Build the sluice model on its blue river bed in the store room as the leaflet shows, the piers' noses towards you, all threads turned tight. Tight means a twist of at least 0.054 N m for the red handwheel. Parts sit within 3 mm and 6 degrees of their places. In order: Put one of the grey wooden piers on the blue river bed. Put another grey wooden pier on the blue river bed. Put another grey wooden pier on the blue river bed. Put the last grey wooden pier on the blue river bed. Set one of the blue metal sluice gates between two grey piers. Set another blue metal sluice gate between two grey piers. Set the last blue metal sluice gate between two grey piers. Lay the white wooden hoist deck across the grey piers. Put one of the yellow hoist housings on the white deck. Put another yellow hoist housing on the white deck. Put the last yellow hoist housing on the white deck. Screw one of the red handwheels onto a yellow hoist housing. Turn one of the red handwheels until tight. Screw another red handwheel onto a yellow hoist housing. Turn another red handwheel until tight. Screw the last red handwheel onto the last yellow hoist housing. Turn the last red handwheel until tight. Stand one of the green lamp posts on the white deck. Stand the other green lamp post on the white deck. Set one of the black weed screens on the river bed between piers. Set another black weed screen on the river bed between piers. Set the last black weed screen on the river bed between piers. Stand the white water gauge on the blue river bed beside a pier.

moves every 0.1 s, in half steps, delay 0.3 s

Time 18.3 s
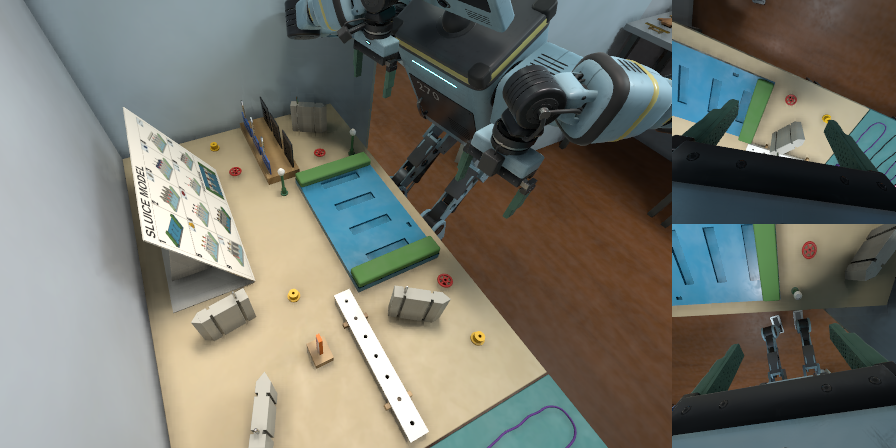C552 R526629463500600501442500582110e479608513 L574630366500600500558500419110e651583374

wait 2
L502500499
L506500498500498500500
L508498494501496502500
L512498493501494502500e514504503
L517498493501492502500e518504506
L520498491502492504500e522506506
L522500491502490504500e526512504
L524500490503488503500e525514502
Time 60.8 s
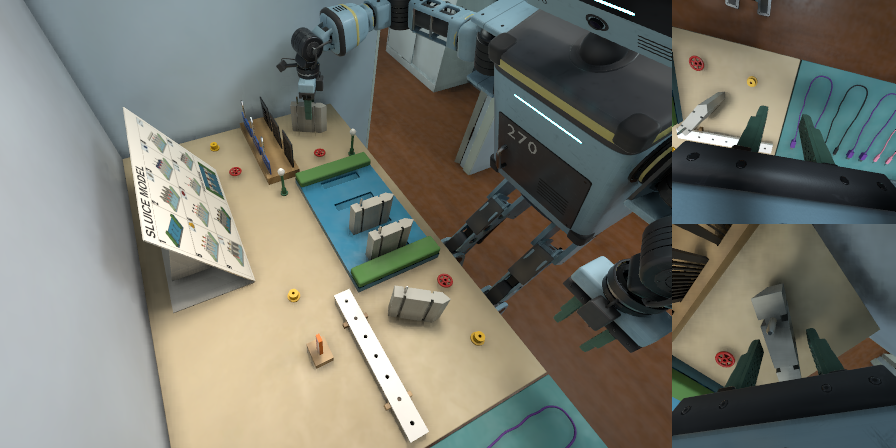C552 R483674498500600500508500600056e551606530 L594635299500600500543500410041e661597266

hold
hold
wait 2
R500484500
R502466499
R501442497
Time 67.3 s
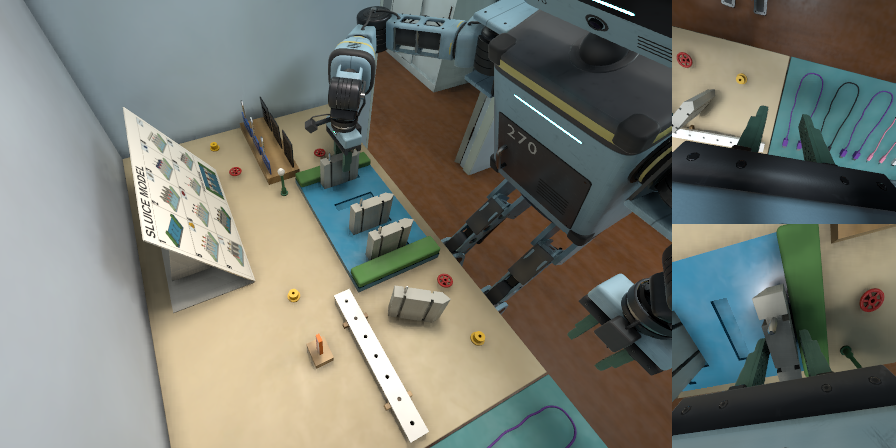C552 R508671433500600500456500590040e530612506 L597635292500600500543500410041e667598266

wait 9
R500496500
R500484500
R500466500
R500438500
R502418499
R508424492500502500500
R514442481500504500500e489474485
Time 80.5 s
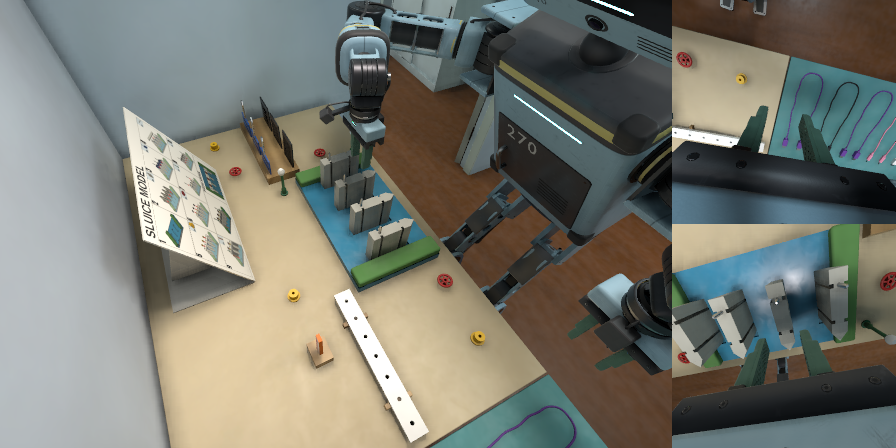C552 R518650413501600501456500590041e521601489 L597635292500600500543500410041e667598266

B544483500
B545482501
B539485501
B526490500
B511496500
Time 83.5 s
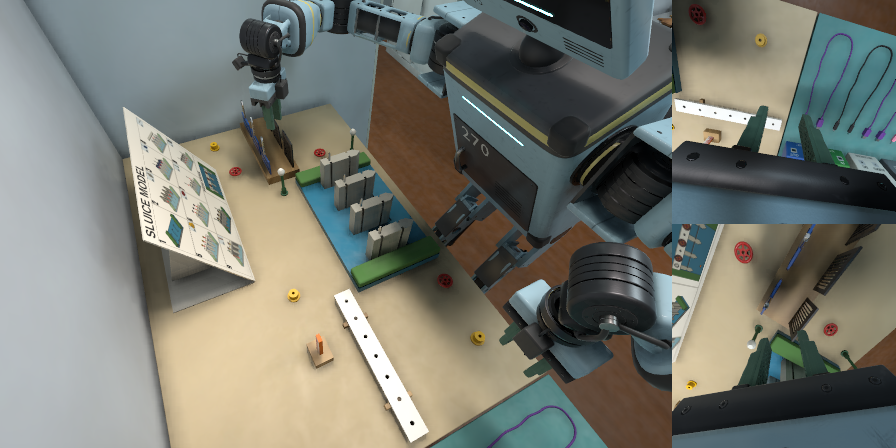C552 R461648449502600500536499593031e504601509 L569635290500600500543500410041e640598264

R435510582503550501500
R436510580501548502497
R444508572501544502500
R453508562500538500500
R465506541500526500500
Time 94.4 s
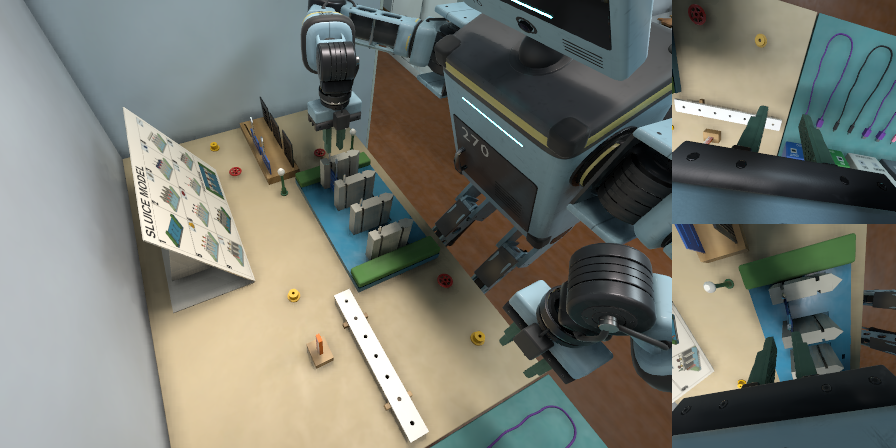C552 R500644419500600500590500543023e496598494 L569635290500600500543500410041e640598264

R418502563500500500500
R417502564
R417502564
R418502563500502500504
R418502561
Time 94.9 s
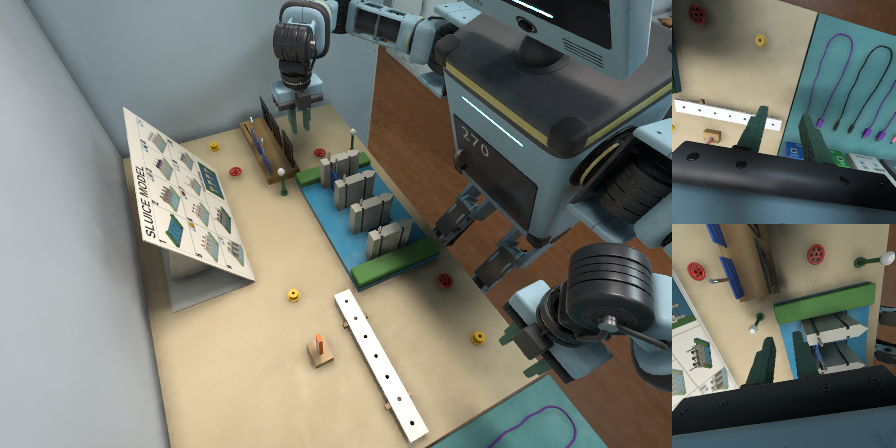C552 R478644437501600500590499543023e503600507 L569635290500600500543500410041e640598264

R418500561e501494502
R419500561
R426504556
R443516544
R460528528501500502503
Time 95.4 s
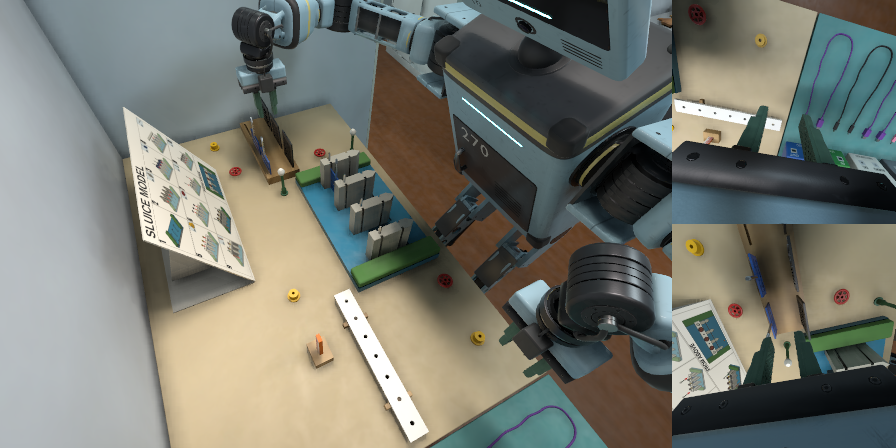C552 R456644454501600500591499542027e506600511 L569635290500600500543500410041e640599264

R476532515
R491530504500500500496
R500518500
R500506500
hold
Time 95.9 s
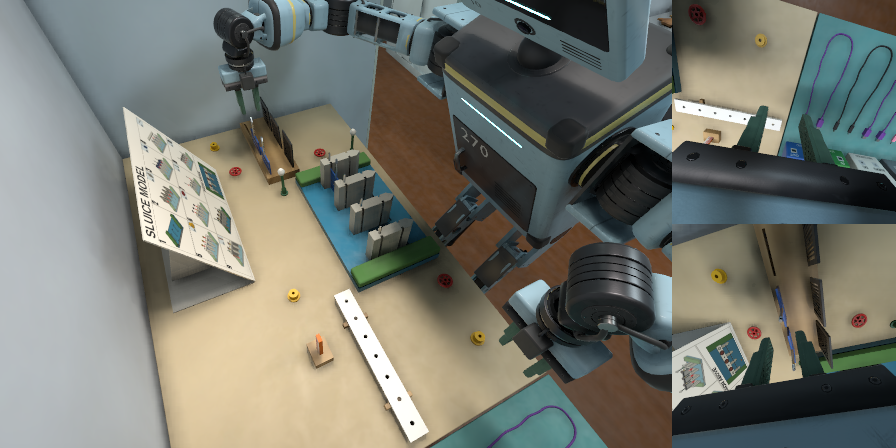C552 R444650463501600500591499542029e504602509 L569635290500600500543500410041e639599264

hold
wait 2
R501514497501500502500
R500534496
R499558498
R497576499
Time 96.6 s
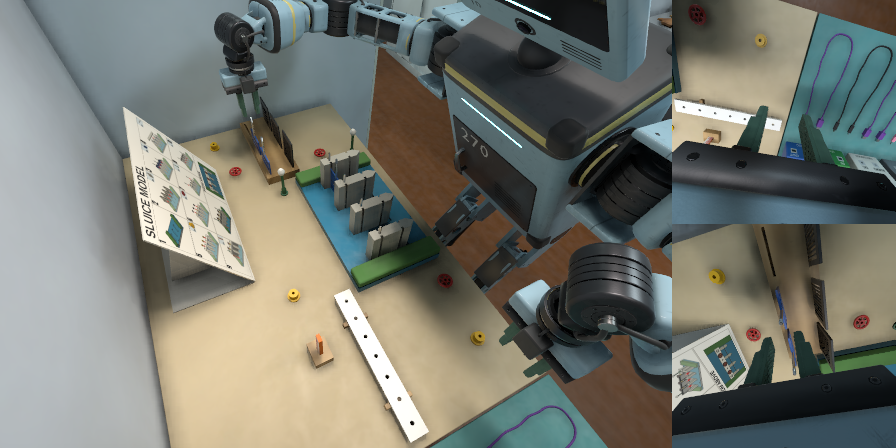C552 R444652463501600500591499542026e504602509 L569635290500600500543500410041e639599264

R497580499
R500574500
R500556500e498510496
R500536500
R499514498
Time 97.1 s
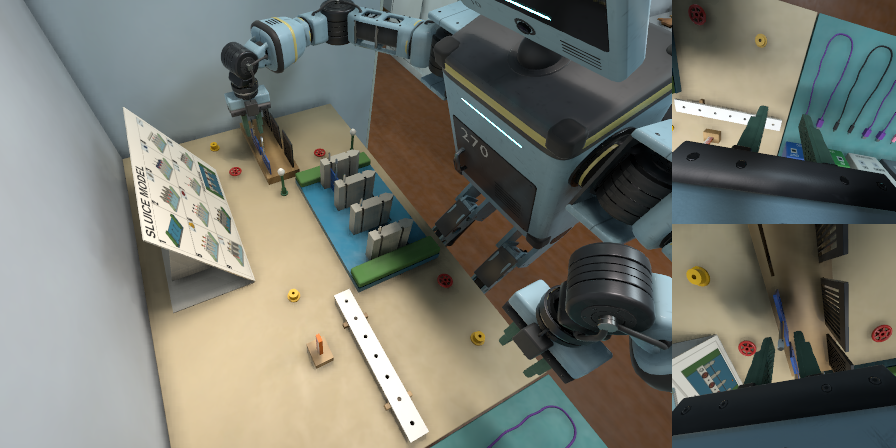C552 R444670463501600500591499542026e504608509 L569635290500600500543500410041e639599264

hold
hold
R500500500500500500474
hold
hold
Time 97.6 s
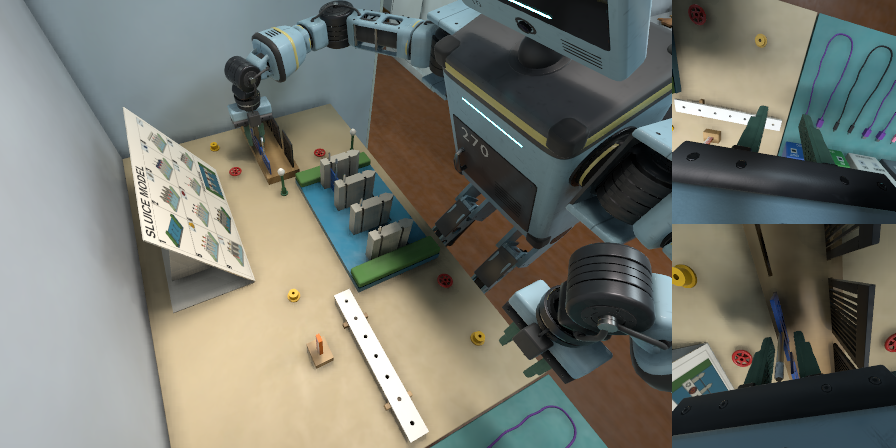C552 R444677463500600500591500542026e504609508 L569635290500600500543500410041e639599264

hold
hold
hold
R498486501
R498468501
R500442500
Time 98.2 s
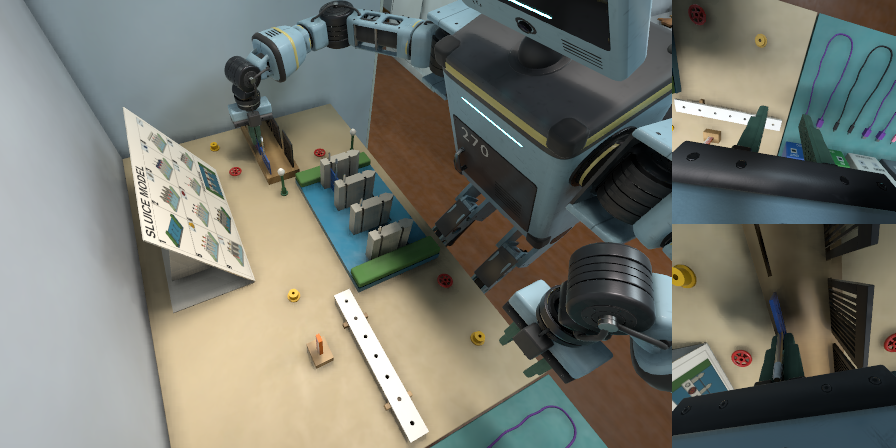C552 R444677463501600500591499542003e504609508 L569635290500600500543500410041e639599264

R502418499
R502402499
R502398499
R506402493
R514414483
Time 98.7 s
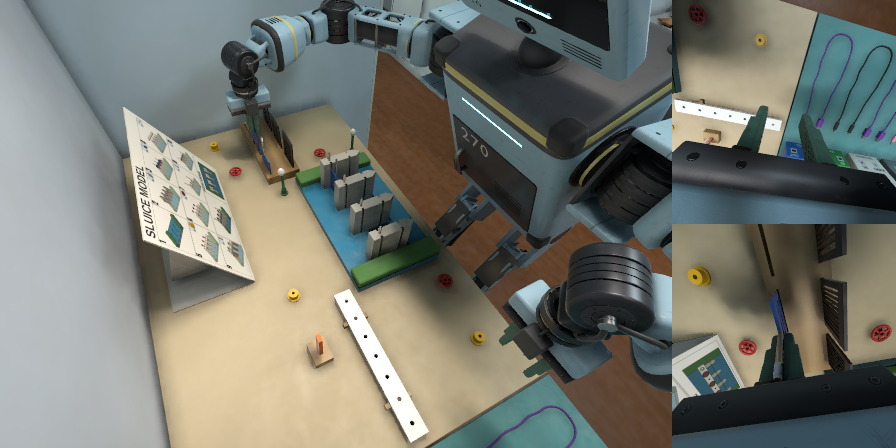C552 R444665463500600500591500542003e505606509 L569635290500600500543500410041e639599264

R527440462
R539464444e493482488
R552484428
R560496418
R568502414
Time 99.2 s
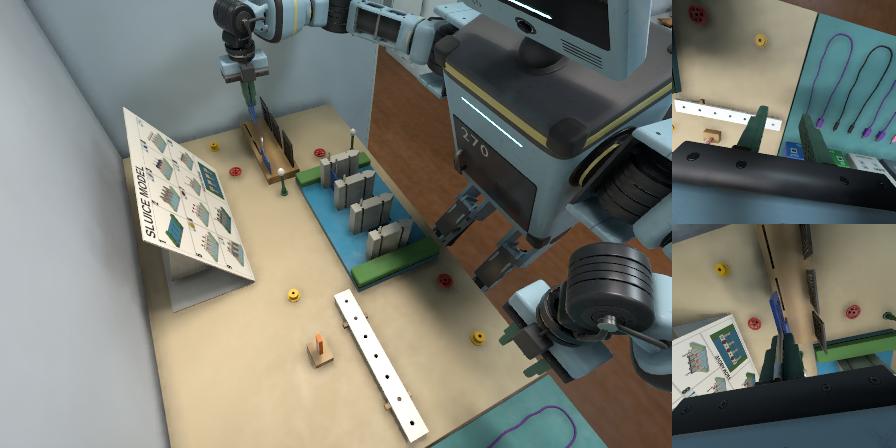C552 R447641458500600500591500542003e504600508 L569635290500600500543500410041e639599264

R569500418
R573502421
R573502423e482490464
R576502424
R580502427
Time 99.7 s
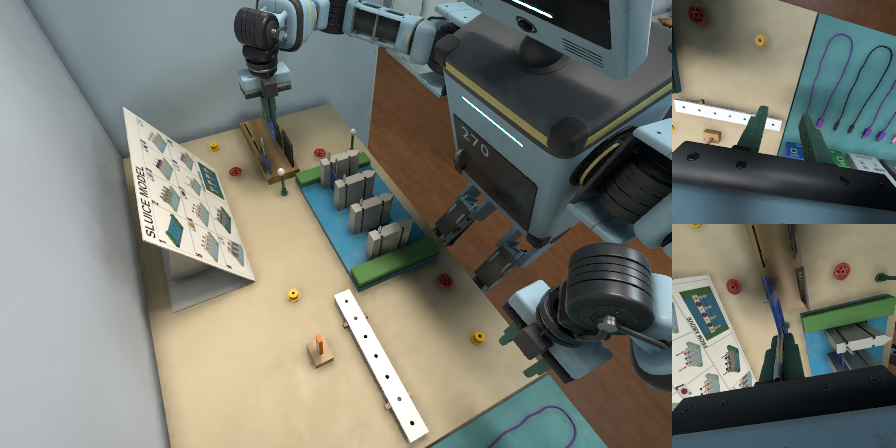C552 R464639437500600500591500542003e500598502 L569635290500600500543500410041e640598264

R583504430
R584500431500498500500
R585500435e480490443
R588500436e481488436
R588500441e484490433
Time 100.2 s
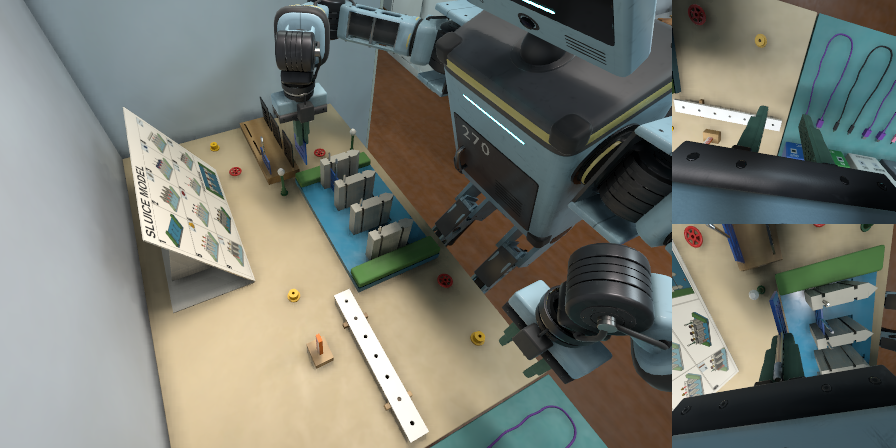C552 R485640416500600500591500542003e495597491 L569635290500600500543500410041e640598264

R586502446e488490431
R569514457e492498440
R548522471e494506457
R526526484
R510530493
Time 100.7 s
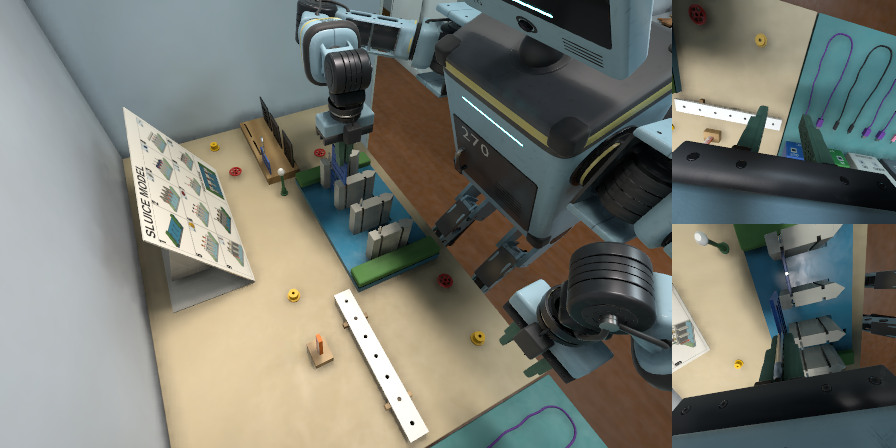C552 R509640399500600501590500543003e490594472 L569635290500600500543500410041e640598264

R501518497
R500506500
hold
hold
R498504501
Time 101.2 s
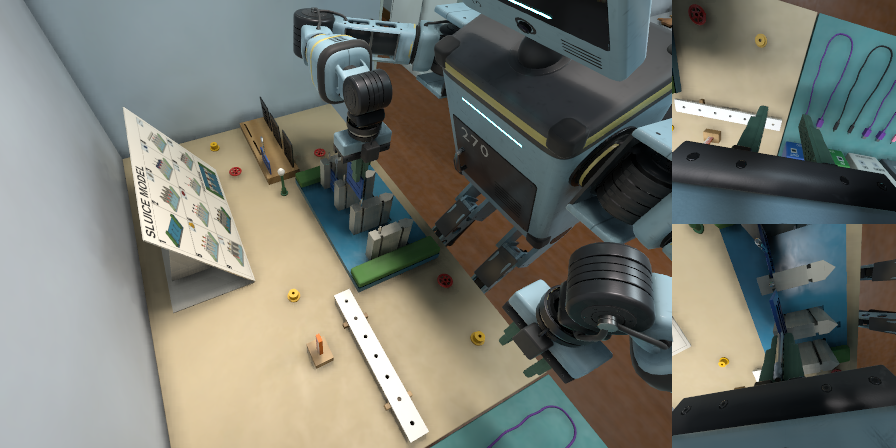C552 R516646395500600501590499543003e489597466 L569635290500600500543500410041e639599264

R496510502
R496512502
R496512502
hold
hold
hold
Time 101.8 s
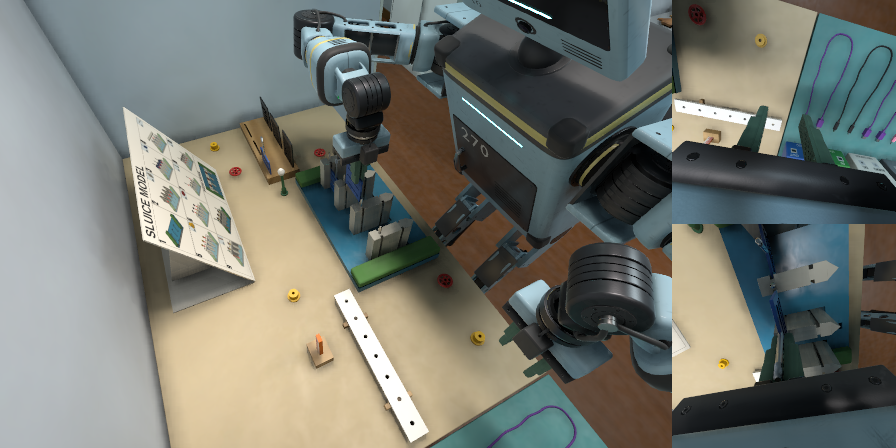C552 R515648395500600501590500543003e489598466 L569635290500600500543500410041e639599264

hold
R502500499
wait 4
R498498501
hold
hold
hold
R500504500
R500508500
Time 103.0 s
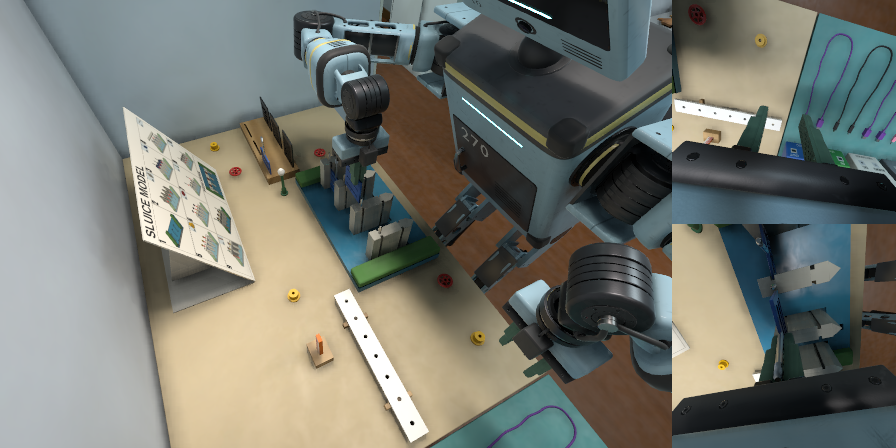C552 R515649395500600501590499543003e489599467 L569635290500600500543500410041e639599264

R501510502
R500508500
R500504500
hold
hold
R500512500
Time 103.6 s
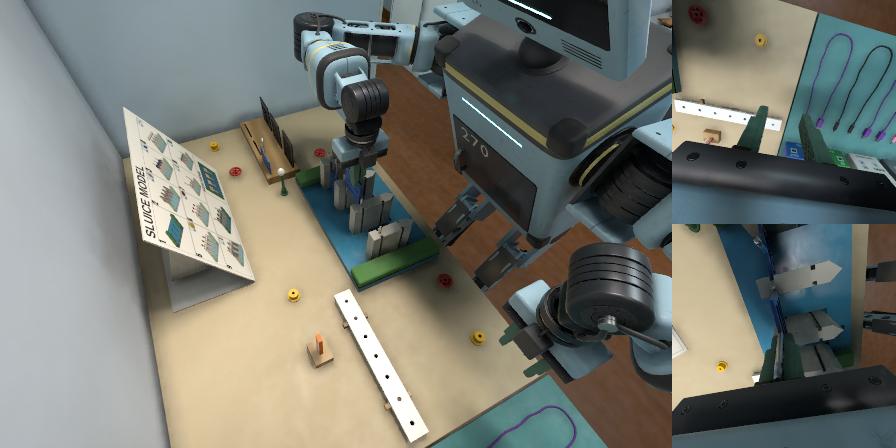C552 R515651395500600500590499543003e489600467 L569635290500600500543500410041e639599264

R500526500
R500538500
R498548501
R498552501
R500552500
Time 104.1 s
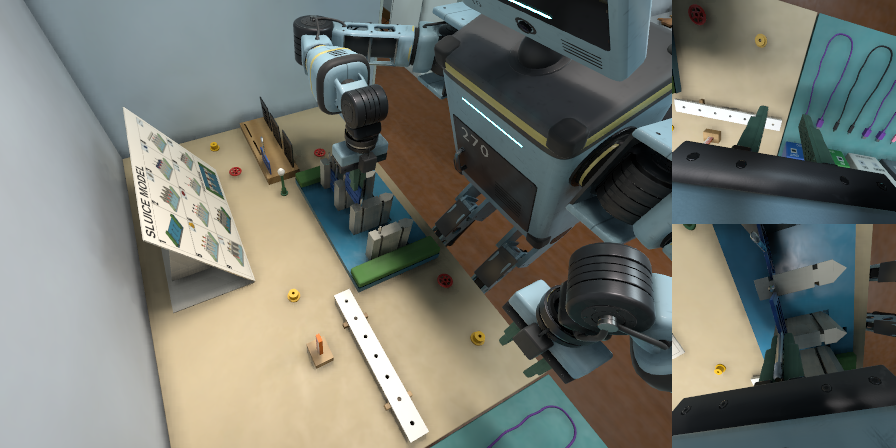C552 R515655395500600501590499543003e489602467 L569635290500600500543500410041e639599264

R500550500
R500546500e502518499
R500534500
R500522500
R500510500
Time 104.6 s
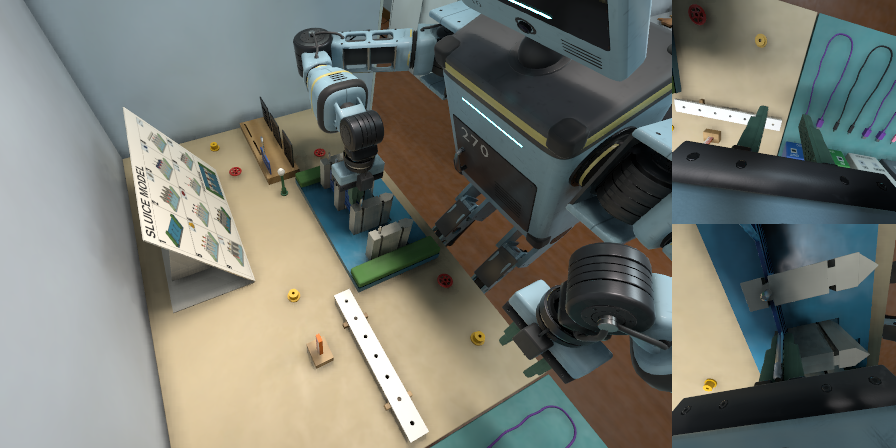C552 R515669395501600501590499543003e489610467 L569635290500600500543500410041e639599264

hold
hold
R499502498
R499500498500500500515
hold
R500500500
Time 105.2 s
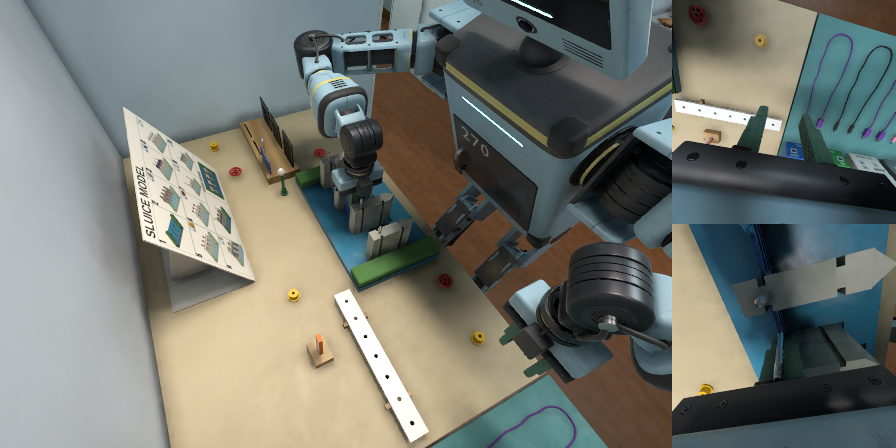C552 R515672395500600500590499543003e489611467 L569635290500600500543500410041e640598264

hold
hold
hold
R500486500
R500468500
R500442500
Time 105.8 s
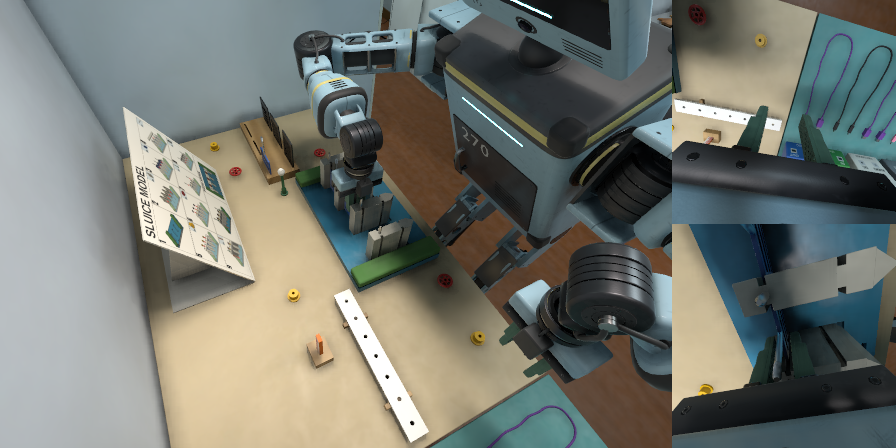C552 R515672395500600500590499543018e489611467 L569635290500600500543500410041e640598264

R501420502
R501408502
R497410503e501446502
R484428513
R469452524502500499505
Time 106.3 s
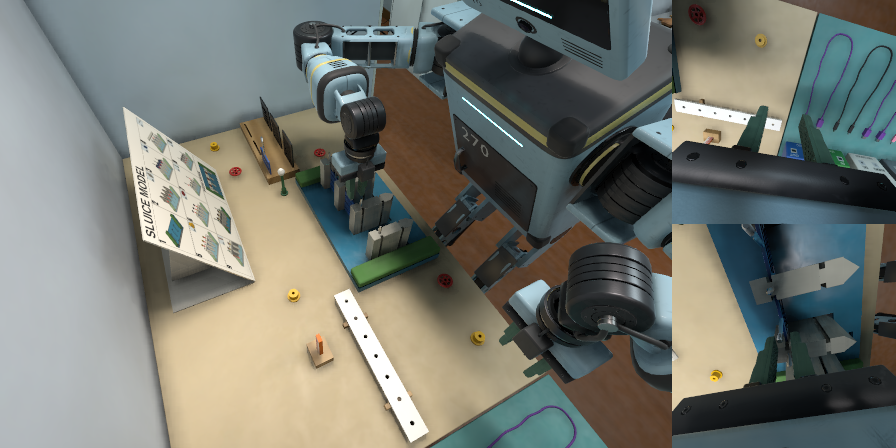C552 R515658395500600500590500543018e489605467 L569635290500600500543500410041e640598264

R448476540
R429490552
R421500560
R418502561
R416502562500500500500
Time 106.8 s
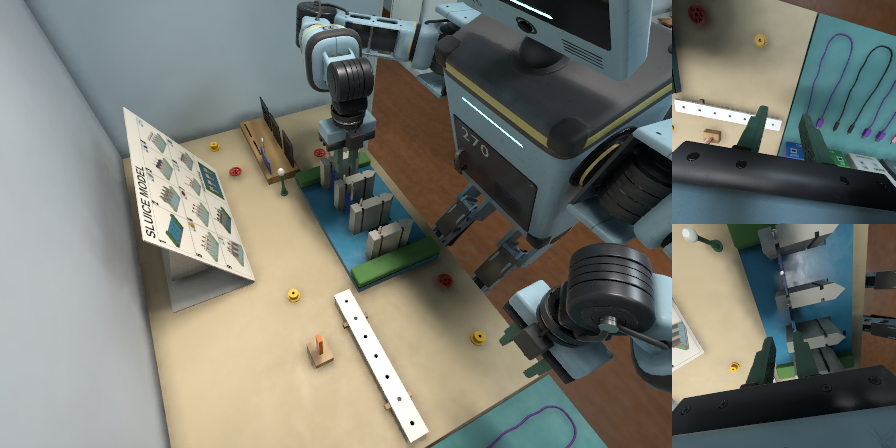C552 R506643402500600501590499543023e490597474 L569635290500600500543500410041e640598264

R418502561e522500560
R417502564
R418500563500500500504
R418500561
R418502561
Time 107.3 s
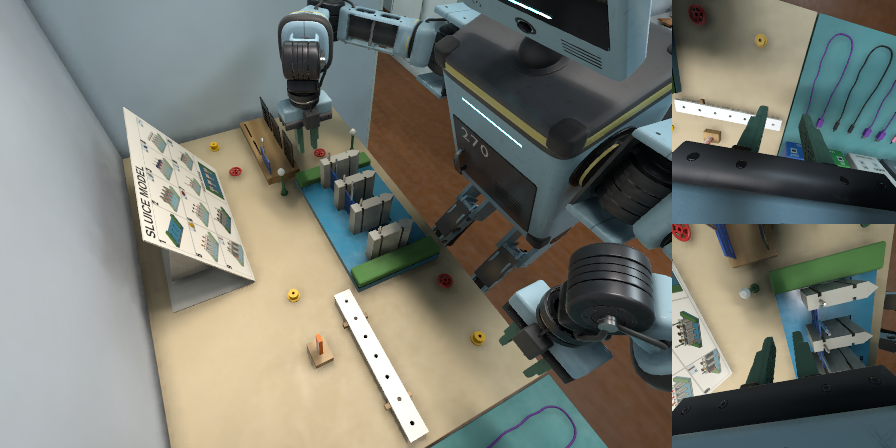C552 R484644419501600500590499543023e495599493 L569635290500600500543500410041e640599264

R421502560
R426504556
R442516542
R461528530
R480534515501498502503
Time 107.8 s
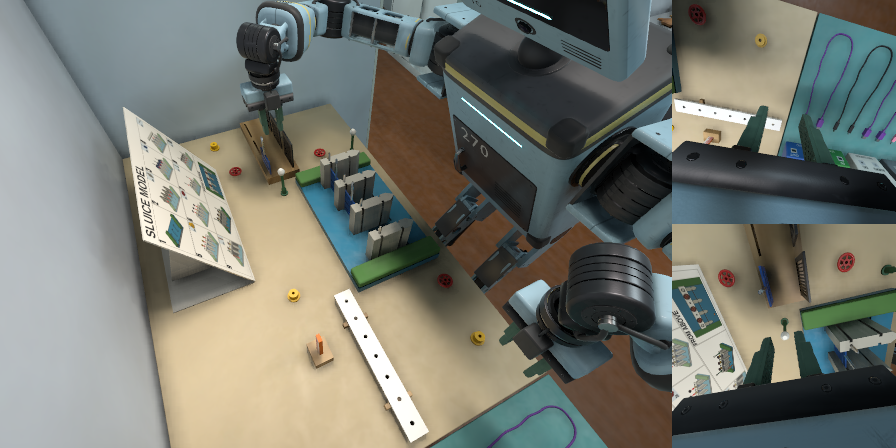C552 R461644436501600500590499543027e499600501 L569635290500600500543500410041e639599264

R493530503e501502502
R498518501500500500496
hold
hold
hold
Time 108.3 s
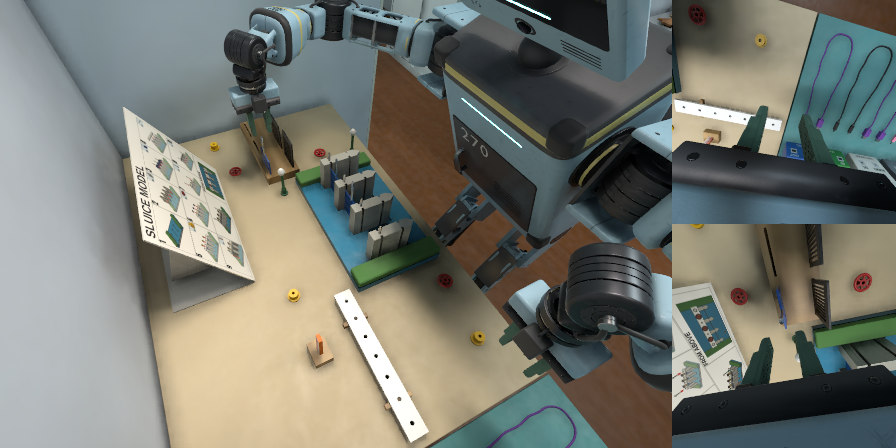C552 R454652442501600500590499544029e500602502 L569635290500600500543500410041e639599264

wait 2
R499516498
R498534496501500502500
R498558496
R499576498
R499580498
R499574498
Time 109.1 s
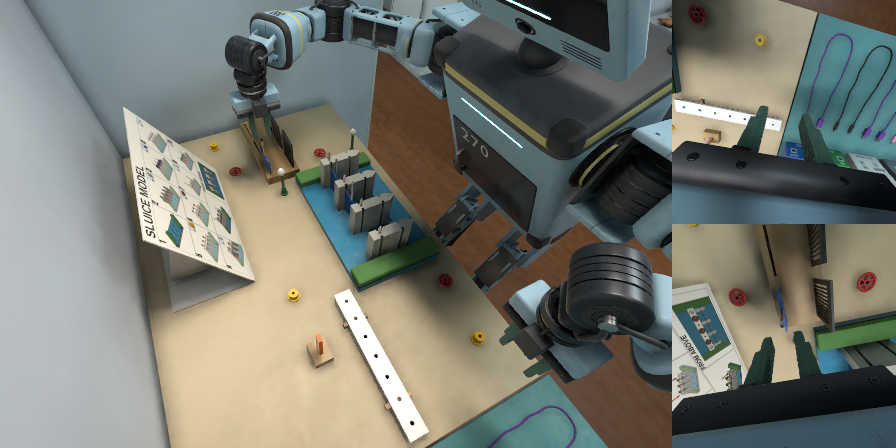C552 R454655442501600500590499544026e500603502 L569635290500600500543500410041e639599264

R500554500
R500536500
R500516500
R500504500
hold
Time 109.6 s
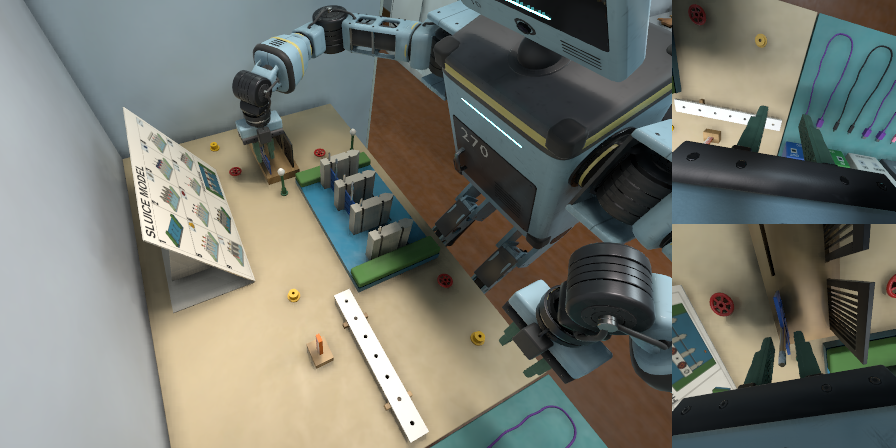C552 R454675441501600500590499544026e500610502 L569635290500600500543500410041e639599264

R500500500500500500474
hold
hold
hold
hold
R497500499
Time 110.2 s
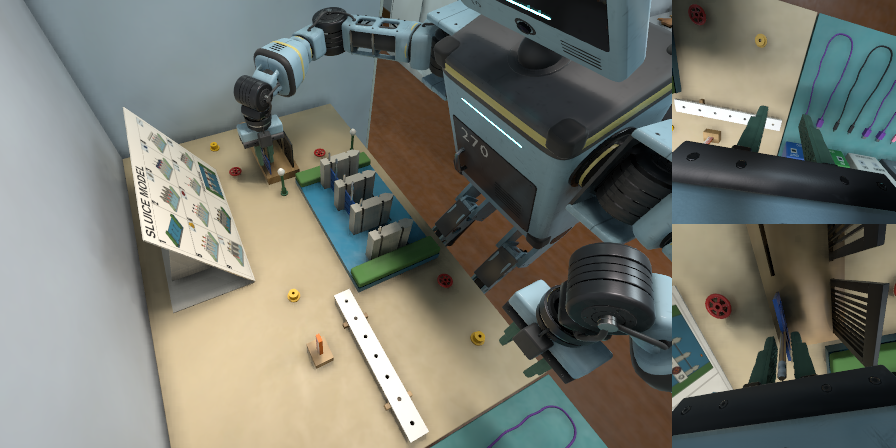C552 R454677441500600500590499544012e500611501 L569635290500600500543500410041e639599264

hold
hold
R497486499
R497470499
R498452496
R501442493
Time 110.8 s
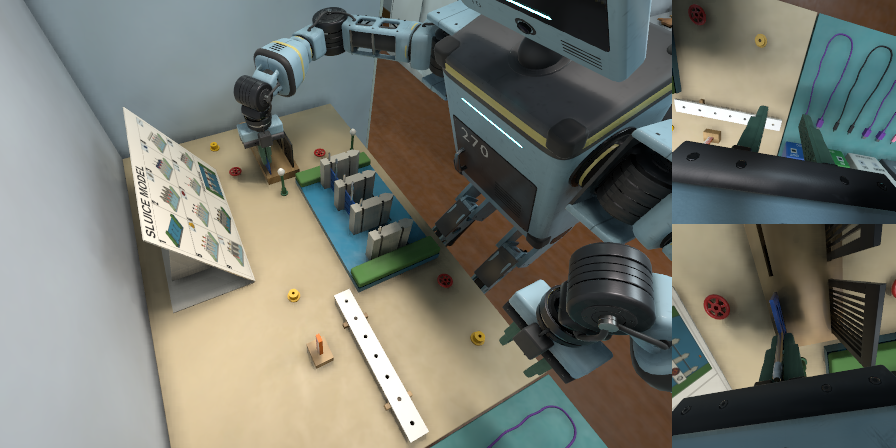C552 R454677441501600501590499544003e500611501 L569635290500600500543500410041e639599264

R511450476e494478492
R522468456
R532478432
R541480413
R549480407
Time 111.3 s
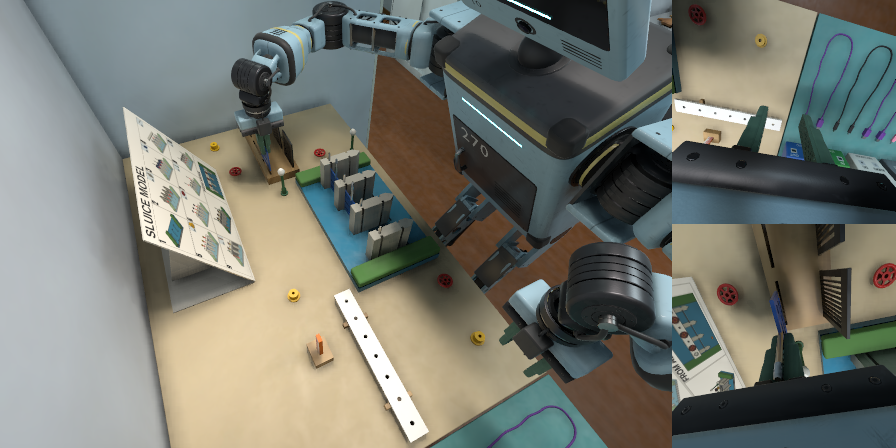C552 R456665438500600500590500544003e499607501 L569635290500600500543500410041e639599264

R555480409
R559480414e481490445
R564480416e483488440
R568480421e486490441
R572482425e488492442
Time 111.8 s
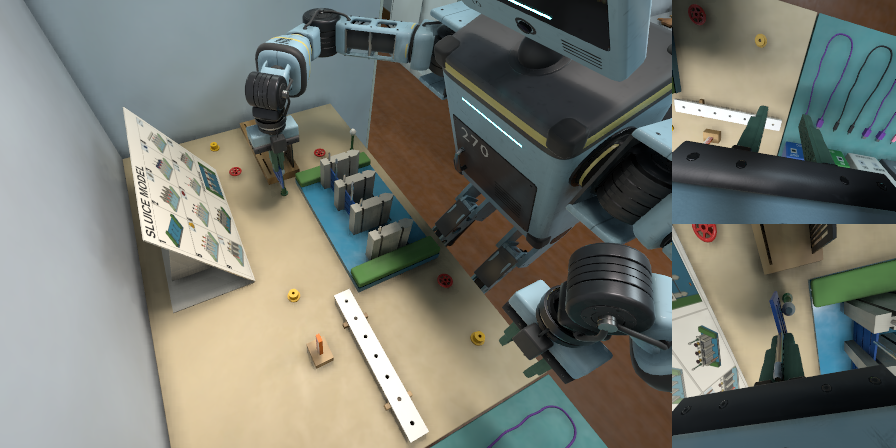C552 R468659414500600501590499544003e493606488 L569635290500600500543500410041e639599264

R577482432e490492441
R583478434
R588480441
R590480446
R594482451
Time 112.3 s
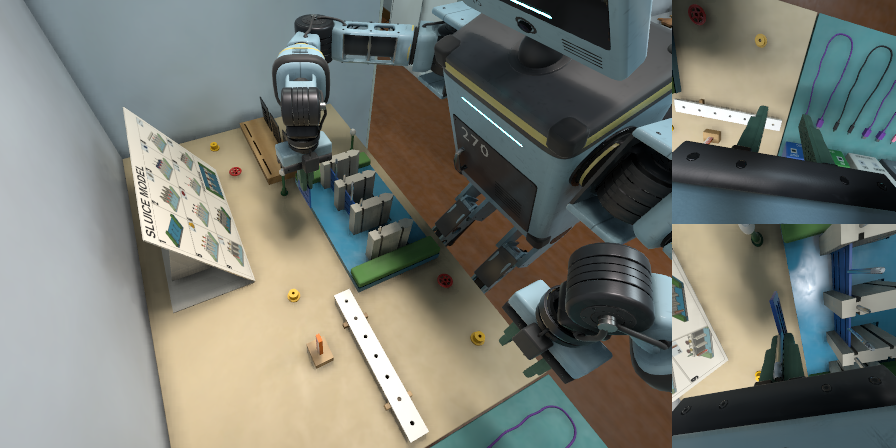C552 R488654393500600501590500544003e489603471 L569635290500600500543500410041e639598264

R595482457
R593482462
R586484467
R564488477499500498500e508486457
R539492485
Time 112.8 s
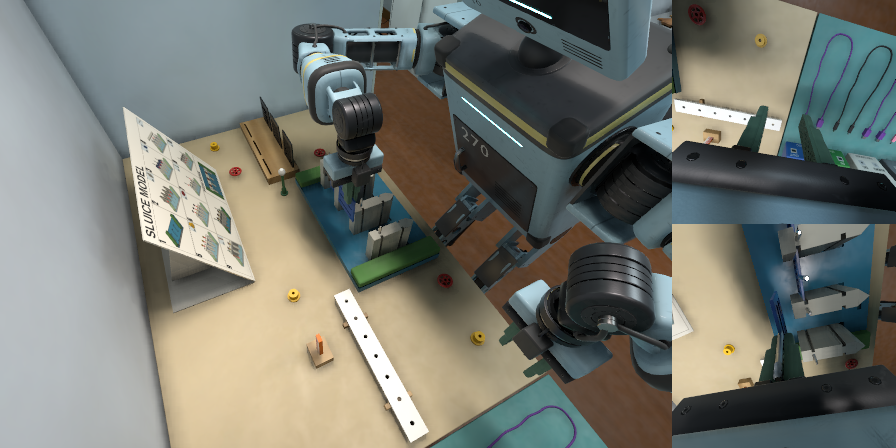C552 R513648379500600501590500544003e489600453 L569635290500600500543500410041e639599264

R517496493
R504500498
hold
hold
hold
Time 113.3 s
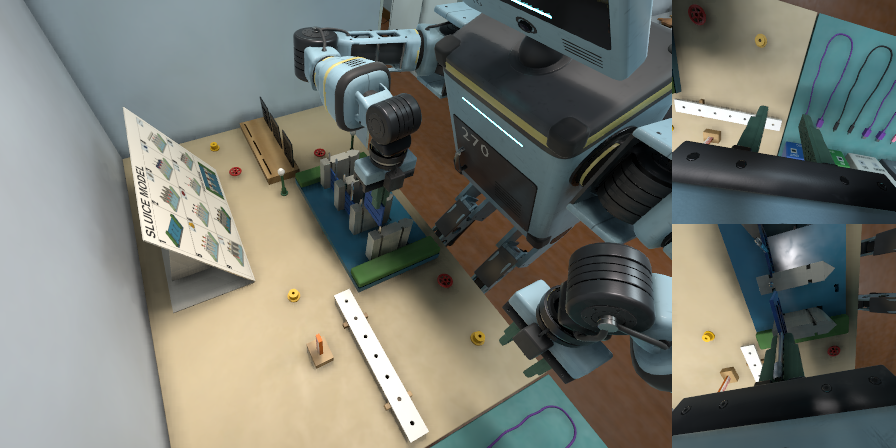C552 R526646374501600500590499544003e491598442 L569635290500600500543500410041e640598264

hold
hold
R498504501
R496510500500502500500
R496512500
R496510500
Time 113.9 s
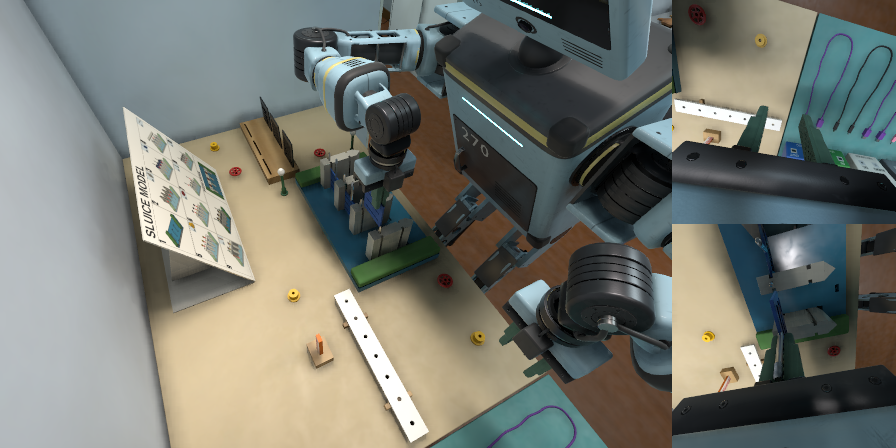C552 R526646374501600500590499544003e491598442 L569635290500600500543500410041e640598264

R498506501
hold
hold
hold
hold
